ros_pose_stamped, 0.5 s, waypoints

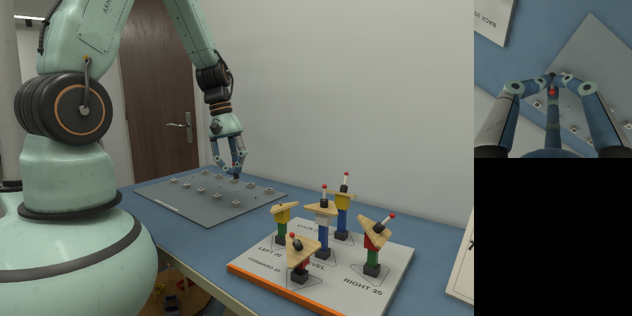R 381 3 128, 3 -23 -97, -8 97 -23, 2, tips 0 -11 146, 7 4 146, -7 4 147. Base. Camera -153 -591 348, 66 72 -23, 73 -68 -4
pose: {position: {x: 0.3807, y: 0.0030, z: 0.1277}, orientation: {x: -0.044, y: 0.992, z: -0.114, w: 0.011}}
gripper: {position: 0.0021}
thumb: {thumb_x: 0.0000, thumb_y: -0.0105, thumb_z: 0.1464}
index: {index_x: 0.0072, index_y: 0.0043, index_z: 0.1462}
middle: {middle_x: -0.0072, middle_y: 0.0042, middle_z: 0.1466}
base: {forward: 0.0000, left: 0.0000, turn_left: 0.000}

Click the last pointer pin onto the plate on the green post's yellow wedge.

pose: {position: {x: 0.3317, y: -0.1335, z: 0.1480}, orientation: {x: -0.057, y: 0.985, z: -0.164, w: 0.014}}
gripper: {position: 0.0000}
thumb: {thumb_x: 0.0000, thumb_y: -0.0080, thumb_z: 0.1454}
index: {index_x: -0.0010, index_y: 0.0015, index_z: 0.1422}
middle: {middle_x: 0.0007, middle_y: 0.0006, middle_z: 0.1424}
